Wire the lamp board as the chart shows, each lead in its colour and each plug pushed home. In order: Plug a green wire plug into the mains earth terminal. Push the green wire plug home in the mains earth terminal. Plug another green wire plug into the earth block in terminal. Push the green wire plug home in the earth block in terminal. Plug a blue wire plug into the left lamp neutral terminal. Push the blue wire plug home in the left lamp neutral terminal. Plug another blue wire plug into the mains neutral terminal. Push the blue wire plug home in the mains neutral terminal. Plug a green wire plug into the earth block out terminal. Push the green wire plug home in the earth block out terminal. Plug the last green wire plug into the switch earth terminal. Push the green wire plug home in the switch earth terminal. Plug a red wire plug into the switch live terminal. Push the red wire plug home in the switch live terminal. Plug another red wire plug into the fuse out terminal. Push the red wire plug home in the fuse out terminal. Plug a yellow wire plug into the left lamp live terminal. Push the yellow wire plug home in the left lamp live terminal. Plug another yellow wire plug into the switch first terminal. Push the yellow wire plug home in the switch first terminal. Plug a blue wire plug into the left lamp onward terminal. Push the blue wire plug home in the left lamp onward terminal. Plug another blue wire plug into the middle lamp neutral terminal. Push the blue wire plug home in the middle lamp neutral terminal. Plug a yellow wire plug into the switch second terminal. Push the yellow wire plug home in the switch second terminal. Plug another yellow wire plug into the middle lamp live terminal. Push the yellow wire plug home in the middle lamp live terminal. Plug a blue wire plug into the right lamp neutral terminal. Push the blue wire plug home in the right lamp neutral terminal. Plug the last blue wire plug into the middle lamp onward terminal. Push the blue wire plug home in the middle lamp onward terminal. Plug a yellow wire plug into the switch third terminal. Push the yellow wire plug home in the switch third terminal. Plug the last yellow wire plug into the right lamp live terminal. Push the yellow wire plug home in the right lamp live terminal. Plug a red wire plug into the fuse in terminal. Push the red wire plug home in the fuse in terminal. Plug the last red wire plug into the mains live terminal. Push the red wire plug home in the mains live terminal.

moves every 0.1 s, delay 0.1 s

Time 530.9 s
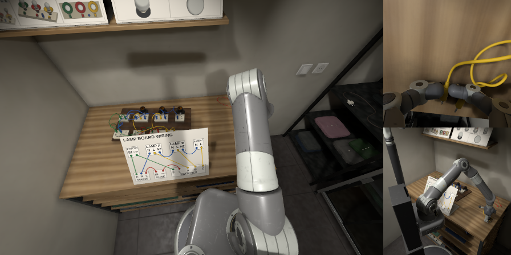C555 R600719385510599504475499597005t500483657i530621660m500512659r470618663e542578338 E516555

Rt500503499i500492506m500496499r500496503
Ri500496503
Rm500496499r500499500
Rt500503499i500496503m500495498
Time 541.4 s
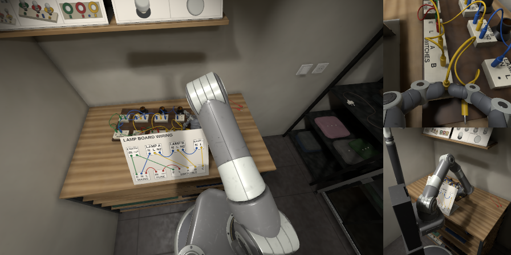C555 R486705387428568511516501599004t500484658i530629653m500512660r470629653e512576330 E516555

Rt500497500i500499501m500504500r500499501
Ri500498502r500498502
Ri500497503r500497503
R500499500t500501500i500497503
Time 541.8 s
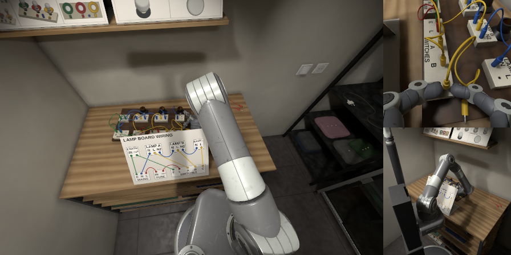C555 R486705387428568511516501599012t500481658i530627654m500516660r470627655e512576330 E516555

R499494500501500504500r500498502
R497490500502500508500
R497489501501500509500i500499501r500499501
R497490502501500508500
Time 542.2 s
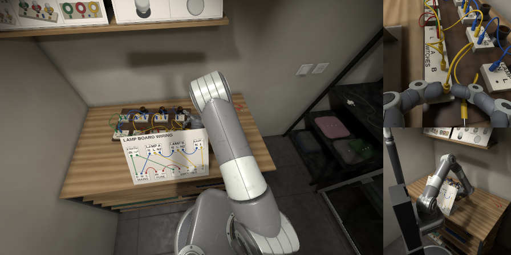C555 R485702387422561512516501599011t500482658i530625656m500516660r470625656e515576331 E516555

R498494502501500505500
R499498500
hold
hold
Rt500504500m500495500
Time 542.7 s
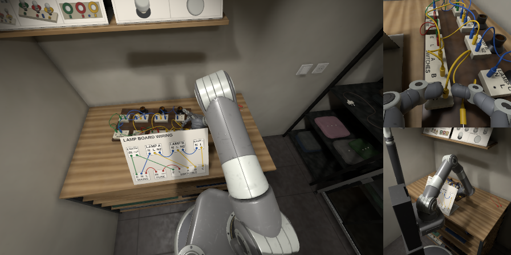C555 R485700388419558513516500599011t500482658i530625657m500516660r470625657e518576332 E516555

R501500499t500505500
R501502498t500505500m500495500
R500504499t500504500m500495500
R500505500t500504500m500495500
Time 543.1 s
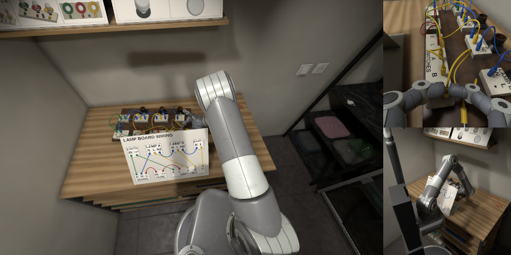C555 R485701387419558513516501599002t500486658i530625657m500511660r470625657e518576332 E516555

R500506499t500499500m500499499
R500507499t500503498i500498501m500493496r500498502
R500509499i500496503m500492495r500496503
R500510500t500504498i500495504m500491496r500495504
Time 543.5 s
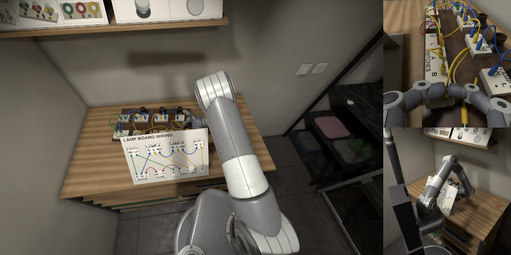C555 R485702387419557513516501599001t500487657i530622659m500511660r470623659e518577333 E516555

R500509500t500505498i500493506m500491495r500495504
R500509500i500493505m500490495r500493506
R499510500t500506498i500492506r500492506
Ri500494504m500489494r500494504
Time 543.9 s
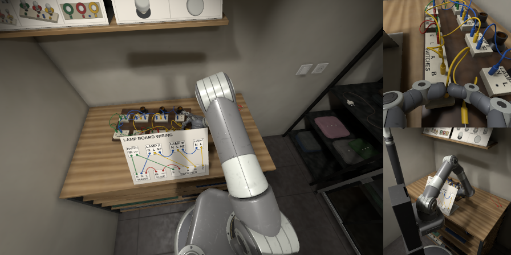C555 R485703388419557513516501599001t500486657i530615664m500510660r470617663e518578334 E516555

Rt500507497i500495504m500488493r500498501
R500510499i500495503m500487493r500497502
Rt500508497i500496503m500486493r500495503
Ri500497502r500494504
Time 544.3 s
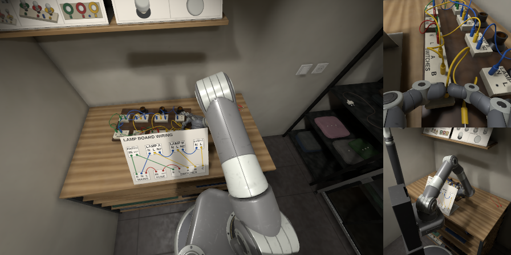C555 R485702388419557513516501599001t500486657i530609669m500510660r470612667e518578334 E516555

R500505499t500504498i500503498m500492495r500501499e497505501
R501500499t500495500i500511492m500503498r500511493
R505492501500499498500t500489502i500515489m500511499r500515489
R511484503499500495500t500488502i500514489m500513500r500513490
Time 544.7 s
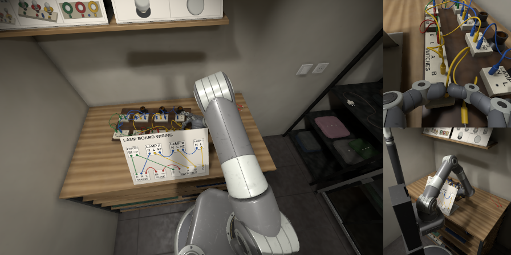C555 R485702387420558512516501599002t500485657i530614665m500511659r470616665e517577333 E516555

R513481505498500490500t500492501m500510502r500505495
R512483506497499485500i500503497m500504501r500505496
R510484508497499482500
R509485508497500481500r500503497
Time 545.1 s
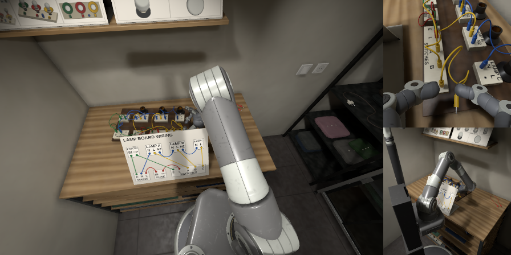C555 R491695390431571510516501599023t500476658i530624657m500522660r470621660e514569327 E516555

R506488506497500481500r500504496e471490477
R503492505497499481500e469496478
R502497504497499480500r500503497e469502481
R502502503498500481500e469508484
